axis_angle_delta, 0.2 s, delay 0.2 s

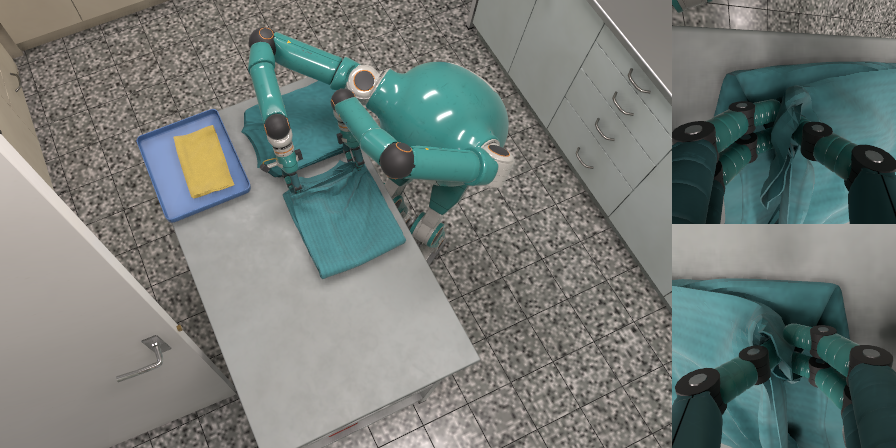R 448 -211 52, 20 39 -90, -40 -80 -44, 0, tips 0 -7 143, 12 8 145, -12 7 145. L 262 -120 50, 20 40 -90, 39 81 44, 1, tips 0 9 144, 12 -9 145, -12 -8 145. Base. Camera 1044 454 1794, -31 -26 -92, -63 77 -1

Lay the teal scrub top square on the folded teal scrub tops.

right position: -0.1 -0.3 -0.8; rotation: -0.48 0.82 0.30 0.1; thumb: 0.0 1.3 -0.7; index: 0.0 -1.1 -0.5; middle: 0.0 -1.0 -0.4
left position: -0.1 -0.3 -0.8; rotation: -0.90 0.17 -0.40 0.1; gripper: 0.0; thumb: 0.0 -1.4 -0.7; index: 0.0 1.1 -0.5; middle: 0.0 1.0 -0.5
base: 0.0 0.0 0.0
